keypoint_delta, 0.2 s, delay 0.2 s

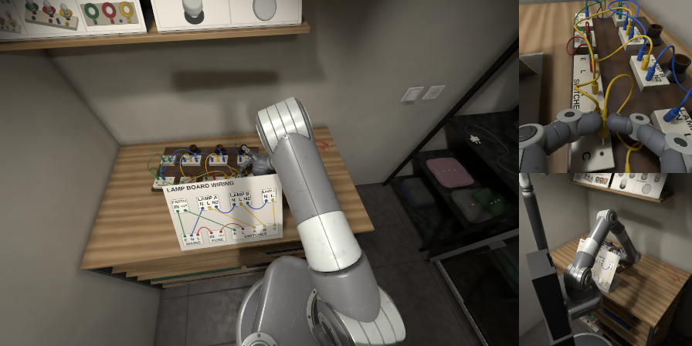R -94 792 555, -81 58 13, 16 1 99, 3, tips 0 -15 158, 30 129 153, 0 11 160, -30 129 153. Base. Head 16 55. Camera 875, 0 82 57, 100 0 0

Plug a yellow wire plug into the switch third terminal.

R510511498498494505497494496t500507497i500500500m500489494r500499501 B500500500 E500500
